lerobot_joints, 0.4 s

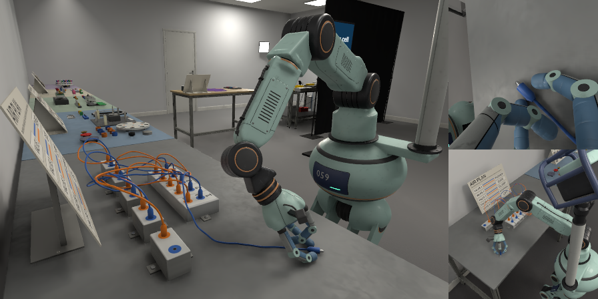R joints -11 55 81 35 68 33, 435 231 13, -47 47 -75, 54 -52 -66, 32, tips 0 29 102, 23 6 142, -17 6 141. Torso joints 286. Base. Camera 876 538 390, -53 -80 -30, -84 55 1
{"j1.pos": -11.0, "j2.pos": 55.0, "j3.pos": 80.8, "j4.pos": 34.9, "j5.pos": 67.5, "j6.pos": 32.8, "grip.pos": 22, "thumb_x.pos": 0.0, "thumb_y.pos": 28.6, "thumb_z.pos": 101.9, "index_x.pos": 23.4, "index_y.pos": 6.3, "index_z.pos": 141.9, "middle_x.pos": -17.4, "middle_y.pos": 6.5, "middle_z.pos": 141.0, "t1.pos": 286.0, "forward.pos": 0.0, "left.pos": 0.0, "turn_left.pos": 0.0}

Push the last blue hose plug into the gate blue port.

{"j1.pos": -11.1, "j2.pos": 54.4, "j3.pos": 80.8, "j4.pos": 34.4, "j5.pos": 68.2, "j6.pos": 32.8, "grip.pos": 18, "thumb_x.pos": 0.0, "thumb_y.pos": 28.5, "thumb_z.pos": 101.9, "index_x.pos": 9.7, "index_y.pos": 9.2, "index_z.pos": 146.4, "middle_x.pos": -19.3, "middle_y.pos": 1.3, "middle_z.pos": 145.6, "t1.pos": 286.0, "forward.pos": 0.0, "left.pos": 0.1, "turn_left.pos": 0.0}
